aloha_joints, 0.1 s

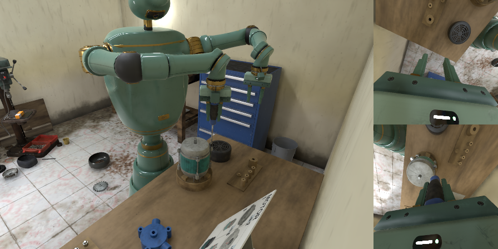R joints 100 1 -92 85 129 -107 -21, 417 67 308, 1 0 -100, 65 76 1, 29. L joints 128 68 -125 118 129 -98 16, 391 337 312, 0 0 -100, -86 -50 0, 40. Torso joints 413. Base. Camera 971 -456 676, -72 52 -47, 58 82 1
[2.234, 1.179, -2.186, 2.059, 2.254, -1.708, 0.278, 0.36, 1.737, 0.012, -1.614, 1.482, 2.252, -1.860, -0.372, 0.26, 0.413, 0.000, 0.000, 0.000]

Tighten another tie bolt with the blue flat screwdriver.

[2.234, 1.178, -2.186, 2.056, 2.255, -1.708, 0.276, 0.36, 1.802, 0.008, -1.703, 1.486, 2.284, -1.754, 0.029, 0.17, 0.412, 0.000, 0.000, 0.000]
